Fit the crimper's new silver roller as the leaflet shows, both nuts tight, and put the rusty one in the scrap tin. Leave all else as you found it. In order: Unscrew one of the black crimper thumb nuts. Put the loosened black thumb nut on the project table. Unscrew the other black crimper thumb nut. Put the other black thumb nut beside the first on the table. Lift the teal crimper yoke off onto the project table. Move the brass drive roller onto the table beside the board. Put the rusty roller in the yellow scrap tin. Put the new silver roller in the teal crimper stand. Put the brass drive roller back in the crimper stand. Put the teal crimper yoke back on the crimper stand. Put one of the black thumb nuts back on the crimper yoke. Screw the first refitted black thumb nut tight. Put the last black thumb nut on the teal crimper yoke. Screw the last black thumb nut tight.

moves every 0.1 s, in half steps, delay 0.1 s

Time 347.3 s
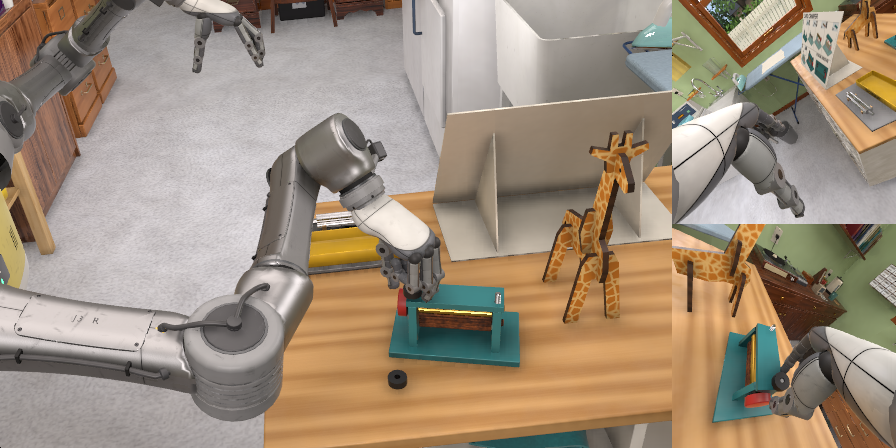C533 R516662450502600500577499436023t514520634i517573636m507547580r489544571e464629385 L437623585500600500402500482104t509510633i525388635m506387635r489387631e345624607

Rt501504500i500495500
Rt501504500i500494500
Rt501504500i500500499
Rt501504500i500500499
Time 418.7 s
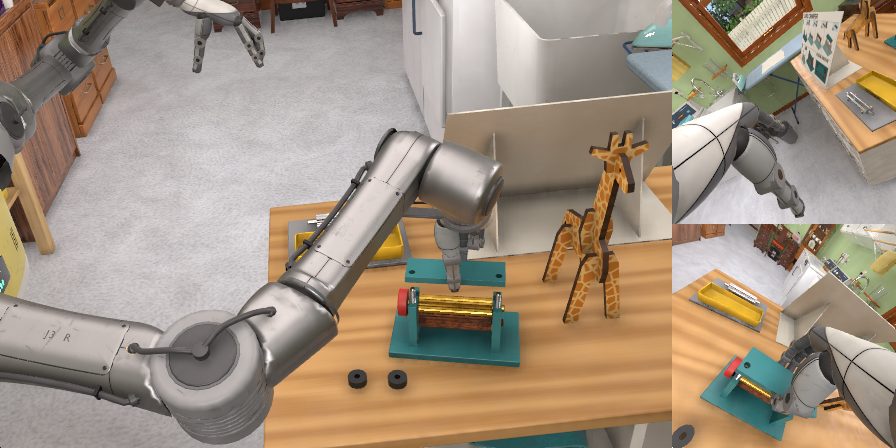C533 R531655450500600500519500598039t514523634i526579635m506579635r489547560e462621370 L437623585500600500402500482104t509510633i525388635m506387635r489387631e345625607

R479492501t500520495
R469488503t500520495
R459484504t500520495
R451484501t500520495
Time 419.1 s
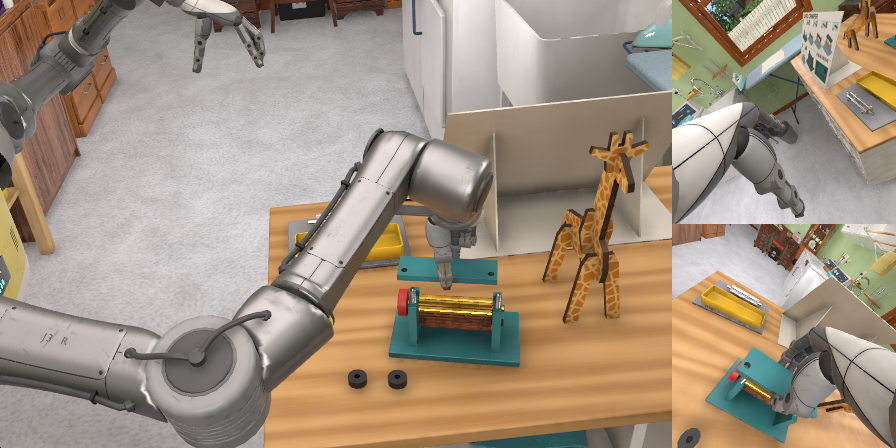C533 R526654451500600500519500598039t514523634i526579635m506579635r489547560e461621366 L437623585500600500402500482104t509510633i525388635m506387635r489387631e345625607

R446484494t500520495e489494466
R442488484t500520495
R439492476t500520495
R439496470t500520495
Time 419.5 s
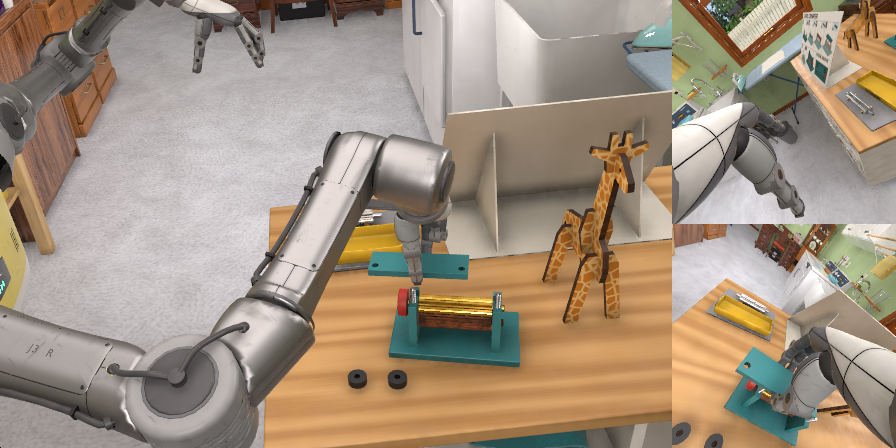C533 R515651450501600500519500598039t514523634i526579635m506579635r489547560e458620357 L437623585500600500402499482104t509510633i525388635m506387635r489387631e345625607

R441500466t500520495
R443504463t500520495
R445506465t500520495
R446506466t500520495
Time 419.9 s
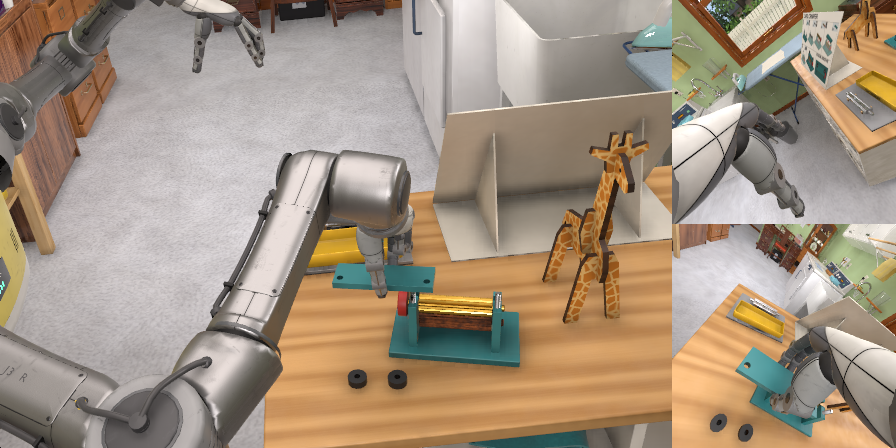C533 R503652443501600500519500598039t514523634i526579635m506579635r489547560e452621345 L437623585500600500402500482104t509510633i525388635m506387635r489387631e345625607

R448506467t500520495
R453510470t500520495
R459518476t500520495
R466532483t500520495
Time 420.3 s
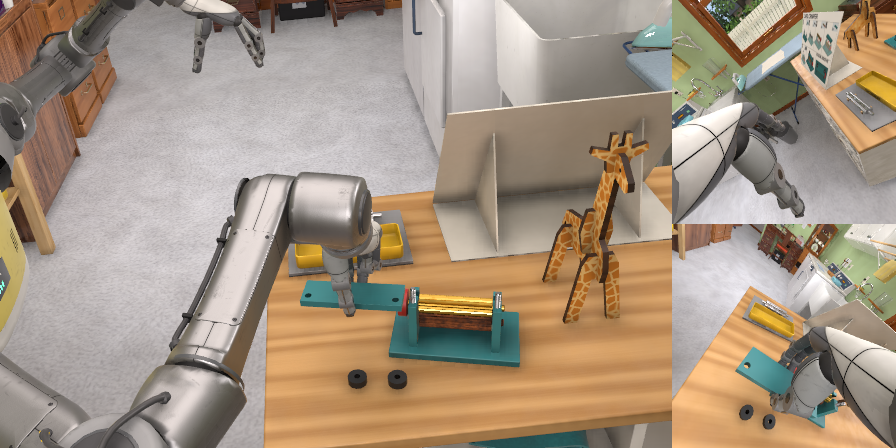C533 R492654437501600500519500598039t514523634i526579635m506579635r489547560e446622337 L437623585500600500402500482104t509510633i525388635m506387635r489387631e345625607

R476542490t500520495
R484552496t499520495
R492558500t499520495
R493560501t499520495
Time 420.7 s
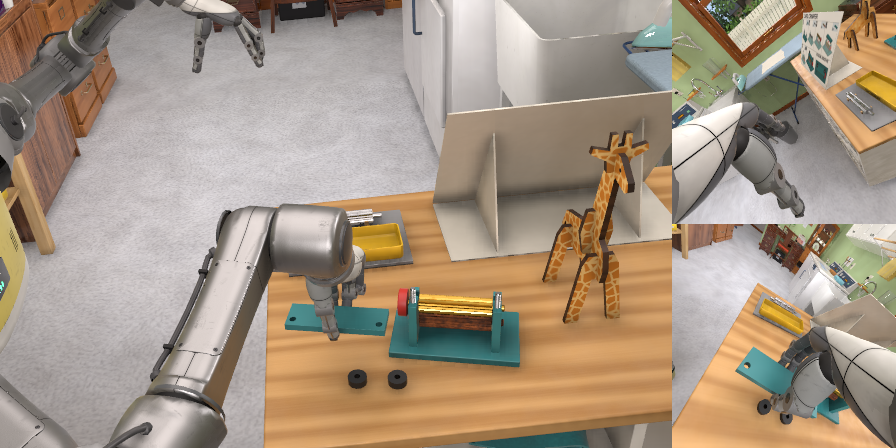C533 R488664436500600500519500598039t514523634i526579635m506579635r489547560e443628335 L437623585500600500402500482104t509510633i525388635m506387635r489387631e345625607

R494558503t499520495e497528506
R496550501t499520495e496522501
R496542501t499520495i500490498
R494534500t499520495
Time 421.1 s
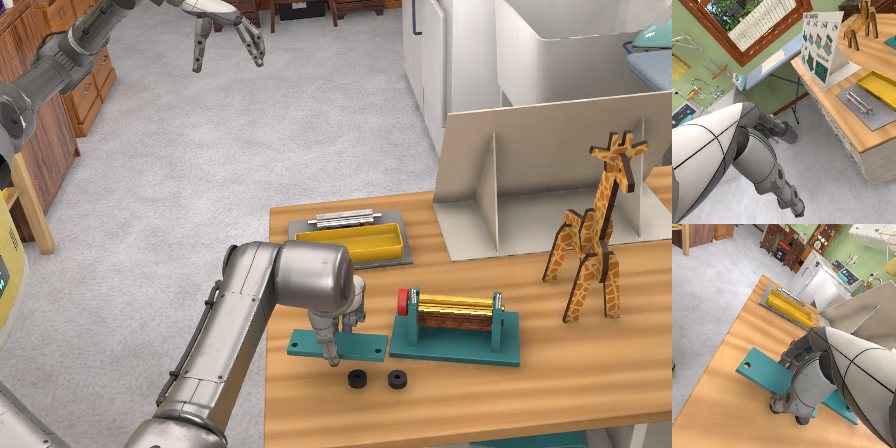C533 R487676436500600500519500598039t514523634i526579635m506579635r489547560e442633335 L437623585500600500402500482104t509510633i525388635m506387635r489387631e345625607

R494522500t499520495
R496512499t499520495
Rt499520495
Rt499520495
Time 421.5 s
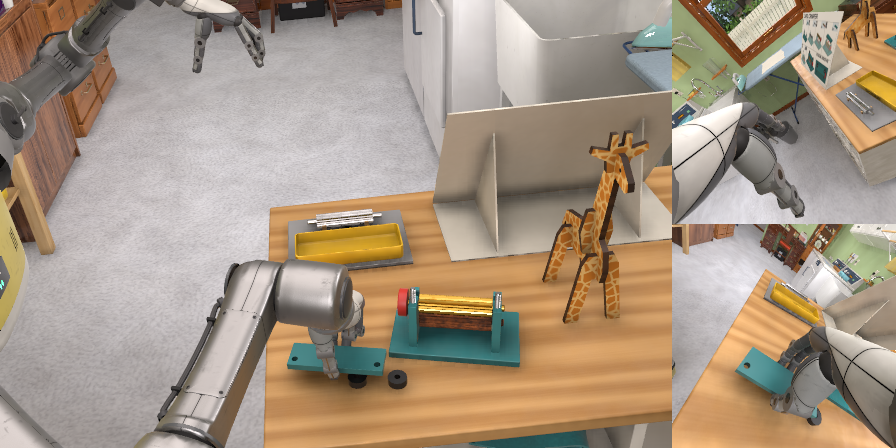C533 R487681437500600500519500598039t514523634i527578635m507579635r489547560e441635335 L437623585500600500402500482104t509510633i525388635m506387635r489387631e345625607

Rt499520495
Rt499520495
R499500499t499520495
R499504499t499520495
R499506499t499520495
R499506499t499520495
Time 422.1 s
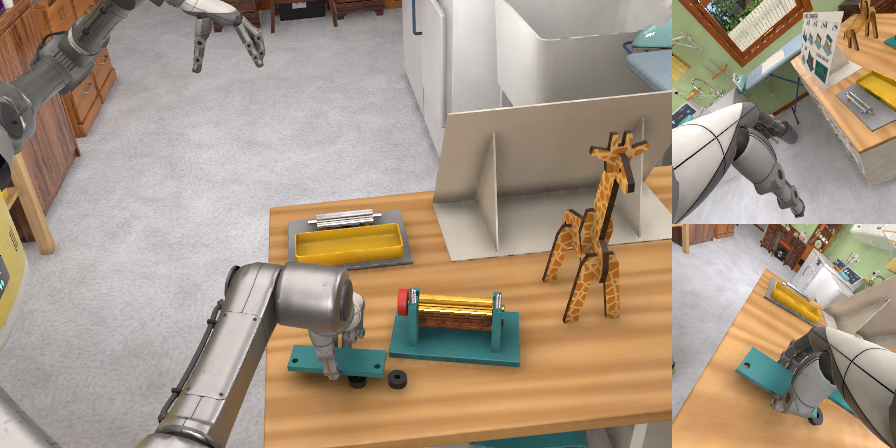C533 R487682437500600500519500598039t514523634i527578635m507579635r489547560e441636335 L437623585500600500402500482104t509510633i525388635m506387635r489387631e345625607

R497504497t499520495
R497502497t499520495i498490498
R497500497t499520495
R499502499t499520495
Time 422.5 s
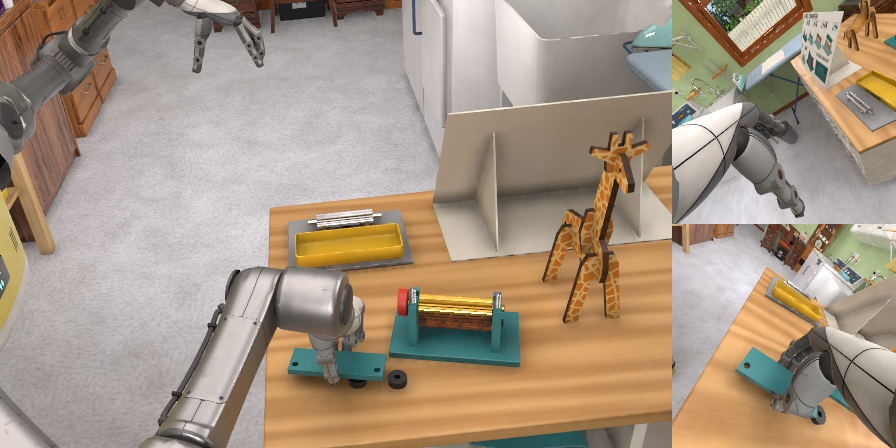C533 R487683436500600500519500598039t514523634i526579635m506579635r489547560e441637335 L437623585500600500402500482104t509510633i525388635m506387635r489387631e345625607

R499502499t499520495
R499502499t499520495
R496502499t499520495
R496502499t499519495
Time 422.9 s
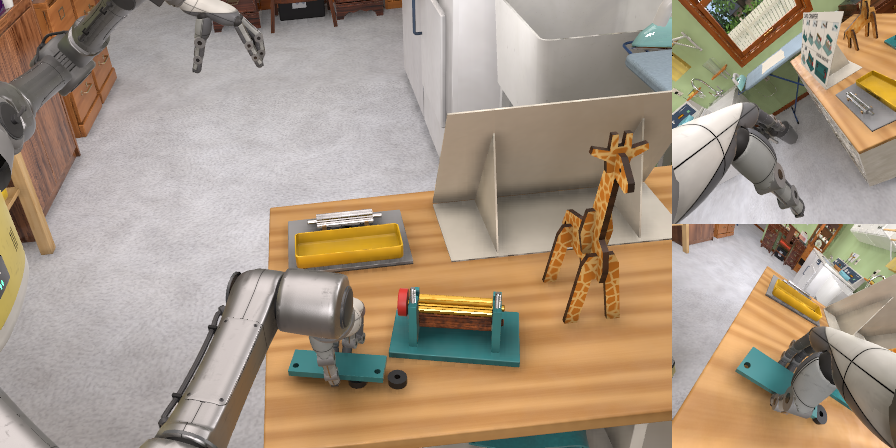C533 R487684436500600500519500598039t514523634i526579635m506579635r489547560e441637335 L437623585500600500402500482104t509510633i525388635m506387635r489387631e345625607

R499498499t499519495
Rt499519495
Rt499520496
Rt499520496
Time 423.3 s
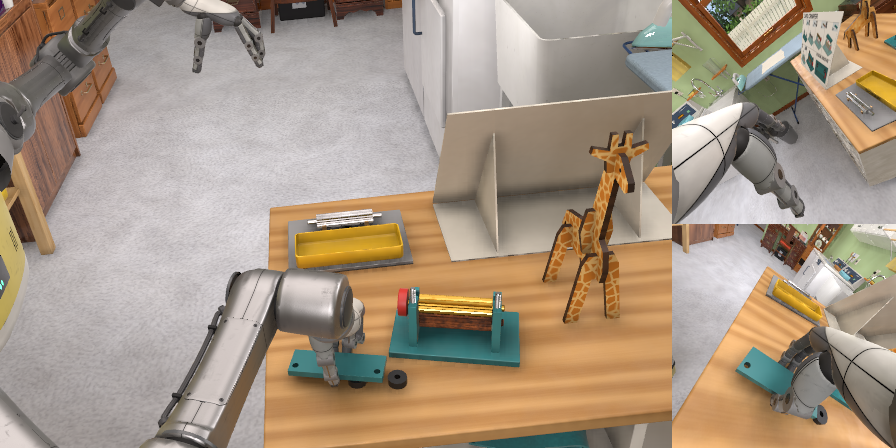C533 R487684436500600500519500598039t514523634i526579635m506579635r489547560e441637335 L437623585500600500402500482104t509510633i525388635m506387635r489387631e345625607

Rt499520496
Rt499520495
Rt499516497i500492499m500492498
Rt499506499i500497499m500497499
Rt500499500i499500500m500501500
Ri499501500
Ri500501500m500501500
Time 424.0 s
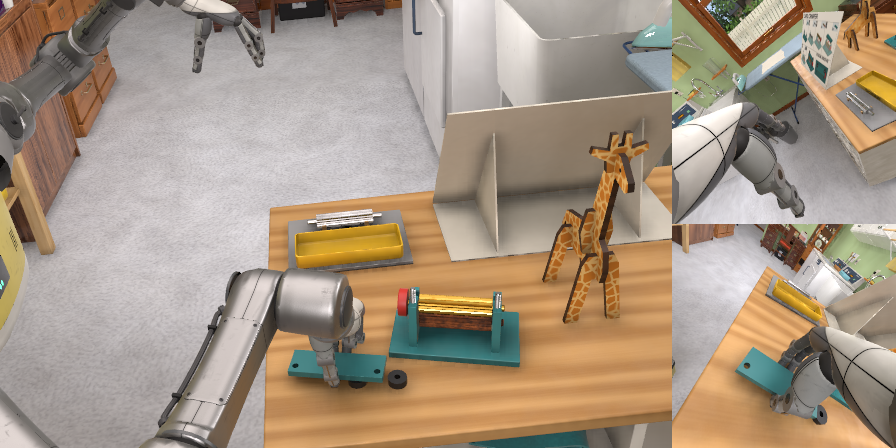C533 R487684436500600500519500598043t514521634i525580636m507580635r489547560e441637335 L437623585500600500402500482104t509510633i525388635m506387635r489387631e345625607

Rt500499500i500501500m500501500
Rt500498500i500503500m500503500
Rt499494500i500506500m500506500r500499503
Rt499492500i500508500m500507500r500499505
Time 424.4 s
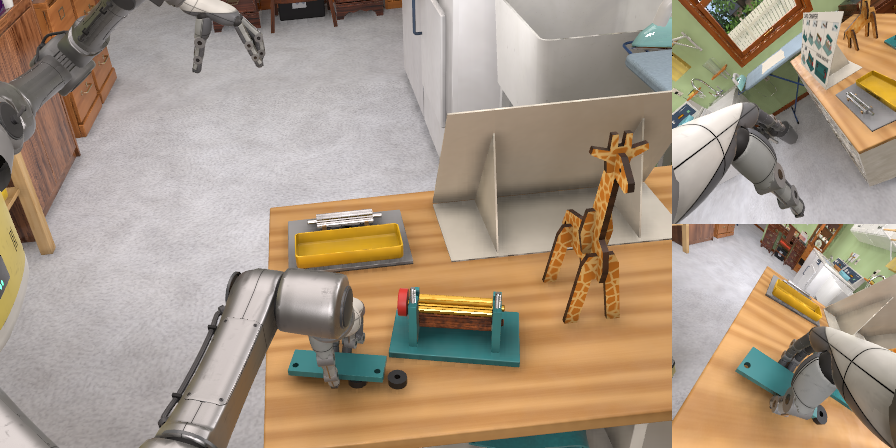C533 R487684436500600500519500598048t513518634i525583636m507584635r489547561e441637335 L437623585500600500402500482104t509510633i525388635m506387635r489387631e345625607

Rt499494500r500499506
Rm500503500r500499506
Rr500498505
Rr500498504
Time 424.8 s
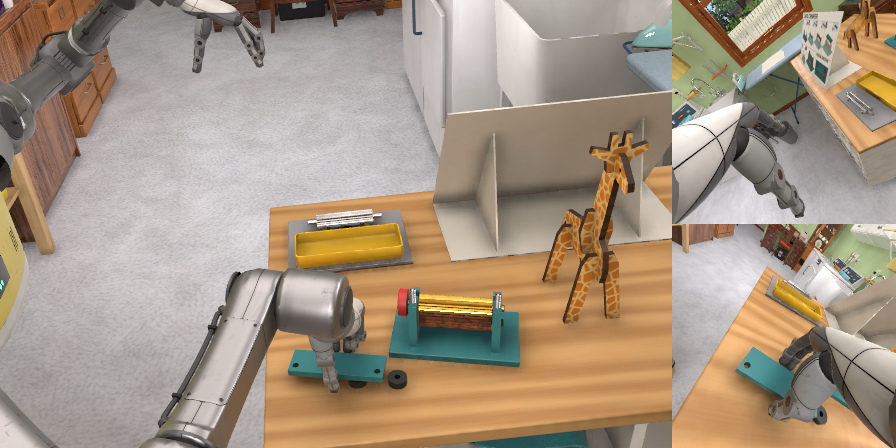C533 R487684436500600500519500598060t512512634i525589636m507589635r489545569e441637335 L437623585500600500402500482104t509510633i525388635m506387635r489387631e345625607

hold
hold
R497488497r500500501
R496478499
R497466500
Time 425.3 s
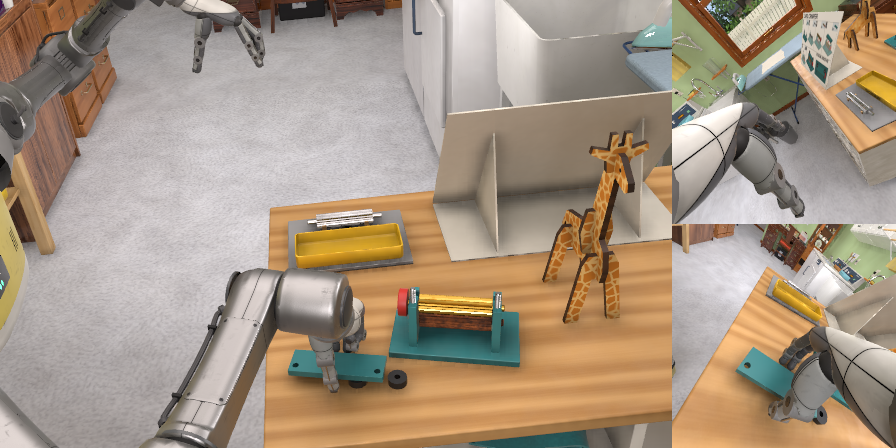C533 R487683436500600500519500598060t512512634i525589636m507589635r489543571e441636335 L437623585500600500402500482104t509510633i525388635m506387635r489387631e345625607

R499458499
R500446497
R503440497
R504438499
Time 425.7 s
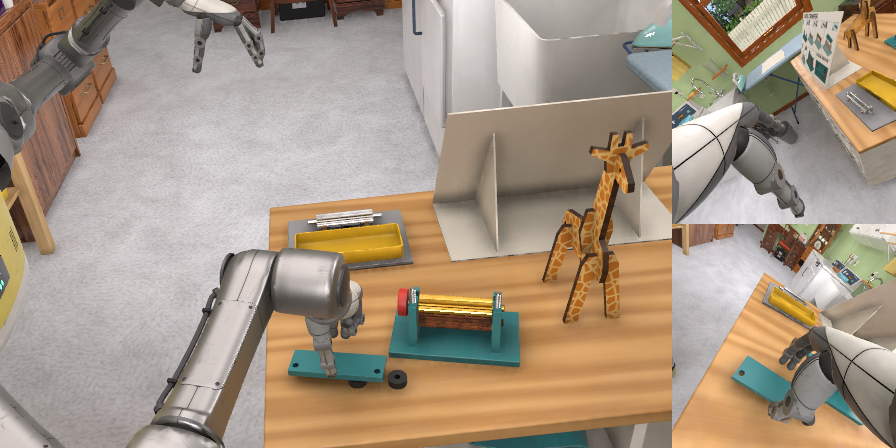C533 R487673436500600500519500598060t512512634i525589636m507589635r489544571e442630335 L437623585500600500402500482104t509510633i525388635m506387635r489387631e345625607

R503442500
R510446507501500501500
R517454514
R524466527
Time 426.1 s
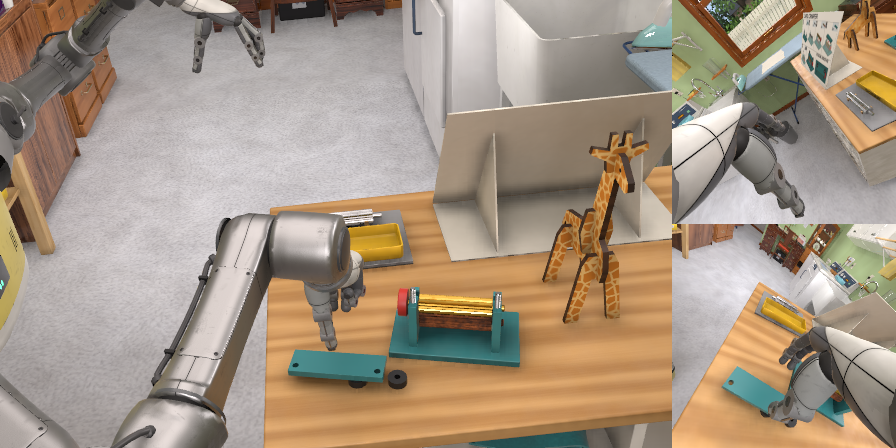C533 R489662438500600500519500598060t512512634i525589636m507589635r489544571e445625337 L437623585500600500402500482104t509510633i525388635m506387635r489387631e345625607

R530472535
R535478541
R538482541
R540482540
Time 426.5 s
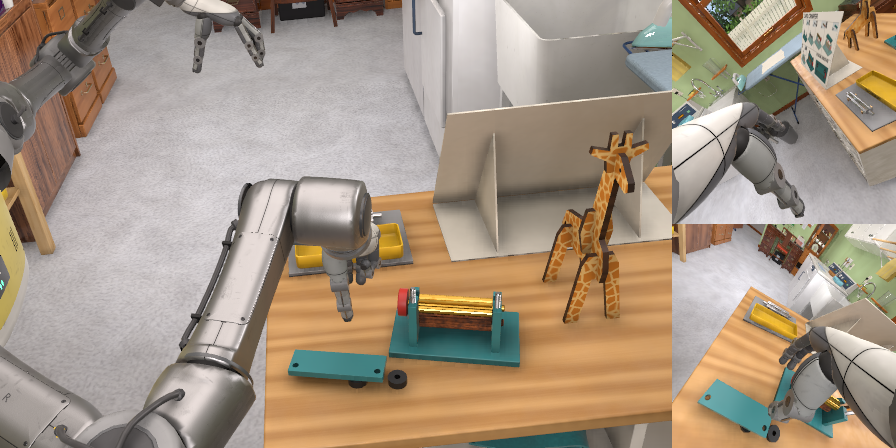C533 R496656445499600500519500598060t512512634i525589636m507589635r489544571e452624347 L437623585500600500402500482104t509510633i525388635m506387635r489387631e345625607

R542478540
R542480537
R544484533
R548488520
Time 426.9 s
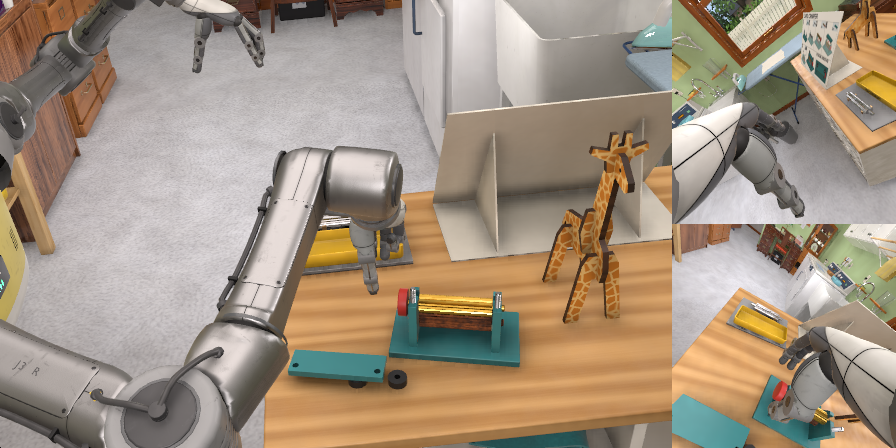C533 R505653454499600500519500598060t512512634i525589636m507589635r489544571e458622358 L437623585500600500402500482104t509510633i525388635m506387635r489387631e345625607

R551492508
R552498499
R555502493
R557504489
